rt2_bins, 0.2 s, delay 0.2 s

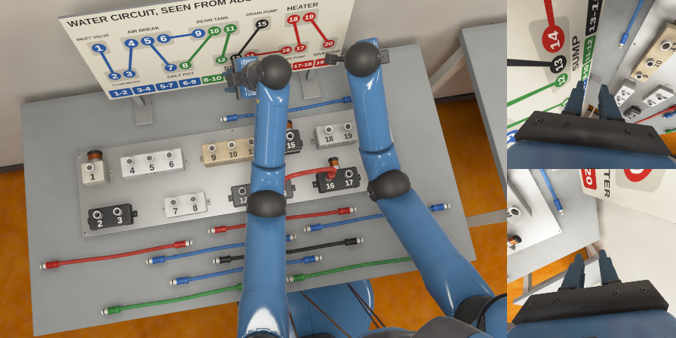R 732 -192 307, 34 -42 -84, 93 1 38, 29. L 732 190 307, 34 42 -84, -93 0 -38, 29. Base. Camera 270 206 1361, 21 -4 -98, -16 -99 0

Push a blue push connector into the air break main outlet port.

0 127 128 114 128 128 128 176 128 128 114 128 128 128 175 128 128 128
